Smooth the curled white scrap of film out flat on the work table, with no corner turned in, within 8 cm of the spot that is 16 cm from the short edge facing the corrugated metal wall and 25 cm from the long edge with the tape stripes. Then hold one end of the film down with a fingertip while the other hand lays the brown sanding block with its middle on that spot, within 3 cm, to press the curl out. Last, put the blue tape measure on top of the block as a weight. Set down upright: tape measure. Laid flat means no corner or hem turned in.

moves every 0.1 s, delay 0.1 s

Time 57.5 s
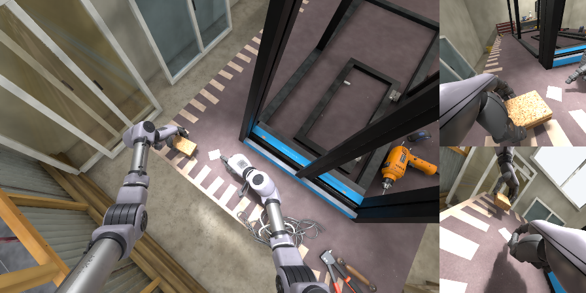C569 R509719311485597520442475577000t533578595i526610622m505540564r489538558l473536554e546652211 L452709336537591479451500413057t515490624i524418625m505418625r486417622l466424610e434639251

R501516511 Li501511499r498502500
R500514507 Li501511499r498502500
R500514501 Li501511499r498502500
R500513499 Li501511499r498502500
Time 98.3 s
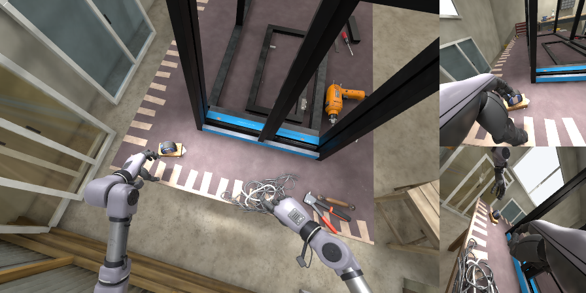C569 R543679264486591539430463561000t533578595i526610622m505540564r489538558l473536554e595624160 L436679299542591506514500401070t515495625i524411626m505411626r485411622l463411609e426649191

hold
hold
hold
hold
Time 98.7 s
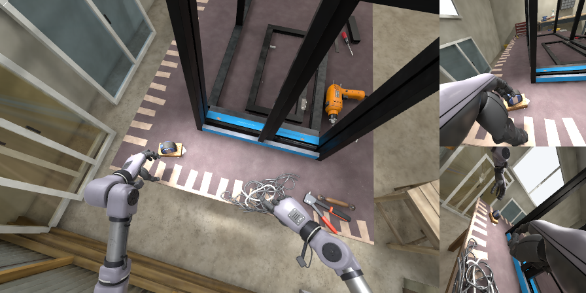C569 R543679264486591539430463561000t533578595i526610622m505540564r489538558l473536554e595624160 L436679299542591506514500401070t515495625i524411626m505411626r485411622l463411609e426649191

done
